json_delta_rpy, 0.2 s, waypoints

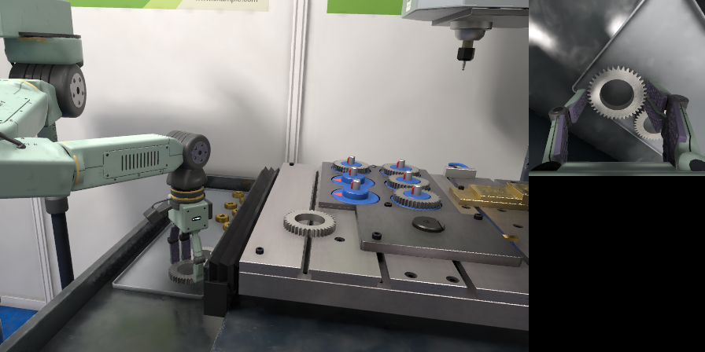R 521 -33 683, 0 0 -100, -67 74 0, 81. Base. Camera 774 -747 1111, -14 95 -29, 99 16 4

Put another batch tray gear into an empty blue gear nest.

{"arm": {"position": {"x": 2.0, "y": -0.4, "z": 49.0}, "rotation": {"roll": 0.0, "pitch": 0.0, "yaw": -2.5}, "grip": 0.58}}
